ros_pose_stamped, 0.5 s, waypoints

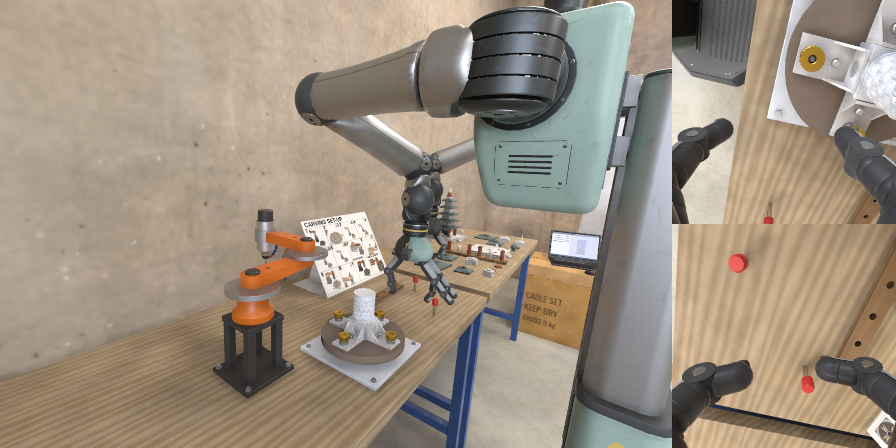R 393 -327 182, 0 0 -100, 93 37 0, 39, tips 0 -29 129, 23 102 129, 0 28 131, -23 103 129. L 290 -13 182, -1 3 -100, 99 16 -1, 71, tips 0 45 145, 23 -101 131, 0 -44 147, -23 -100 131. Base. Camera -37 695 496, 62 -76 -19, -77 -64 4
right_pose: {position: {x: 0.3927, y: -0.3271, z: 0.1817}, orientation: {x: 0.561, y: 0.827, z: 0.001, w: 0.001}}
right_gripper: {position: 0.0393}
right_thumb: {thumb_x: 0.0000, thumb_y: -0.0293, thumb_z: 0.1291}
right_index: {index_x: 0.0230, index_y: 0.1022, index_z: 0.1292}
right_middle: {middle_x: 0.0000, middle_y: 0.0277, middle_z: 0.1310}
right_ring: {ring_x: -0.0230, ring_y: 0.1026, ring_z: 0.1292}
left_pose: {position: {x: 0.2903, y: -0.0128, z: 0.1816}, orientation: {x: -0.647, y: -0.762, z: -0.007, w: 0.015}}
left_gripper: {position: 0.0710}
left_thumb: {thumb_x: 0.0000, thumb_y: 0.0450, thumb_z: 0.1452}
left_index: {index_x: 0.0230, index_y: -0.1008, index_z: 0.1309}
left_middle: {middle_x: 0.0000, middle_y: -0.0437, middle_z: 0.1468}
left_ring: {ring_x: -0.0230, ring_y: -0.1004, ring_z: 0.1312}
base: {forward: 0.0000, left: 0.0000, turn_left: 0.000}

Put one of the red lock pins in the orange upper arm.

right_pose: {position: {x: 0.3926, y: -0.3272, z: 0.1817}, orientation: {x: 0.562, y: 0.827, z: 0.001, w: 0.001}}
right_thumb: {thumb_x: 0.0000, thumb_y: -0.0299, thumb_z: 0.1294}
right_index: {index_x: 0.0230, index_y: 0.1016, index_z: 0.1300}
right_middle: {middle_x: 0.0000, middle_y: 0.0281, middle_z: 0.1307}
right_ring: {ring_x: -0.0230, ring_y: 0.1027, ring_z: 0.1295}
left_pose: {position: {x: 0.2385, y: -0.0573, z: 0.1405}, orientation: {x: -0.643, y: -0.766, z: -0.001, w: 0.004}}
left_gripper: {position: 0.0721}
left_thumb: {thumb_x: 0.0000, thumb_y: 0.0454, thumb_z: 0.1452}
left_index: {index_x: 0.0230, index_y: -0.1031, index_z: 0.1286}
left_middle: {middle_x: 0.0000, middle_y: -0.0440, middle_z: 0.1468}
left_ring: {ring_x: -0.0230, ring_y: -0.1037, ring_z: 0.1280}
base: {forward: 0.0000, left: -0.0002, turn_left: 0.000}
